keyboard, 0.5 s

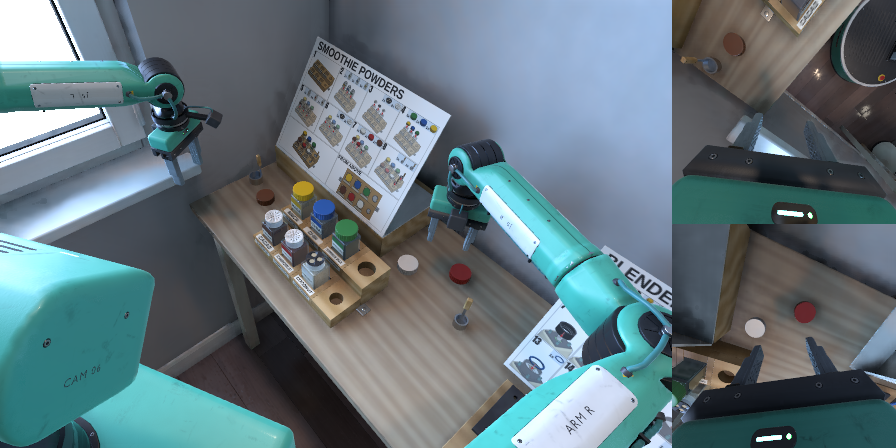R 250 689 568, -1 100 0, 95 0 -32, 63. L -311 633 711, 0 100 0, -35 0 -94, 62. Base. Camera 1624, 2 75 66, 100 -2 0

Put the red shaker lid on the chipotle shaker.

R> d48 f62 q4
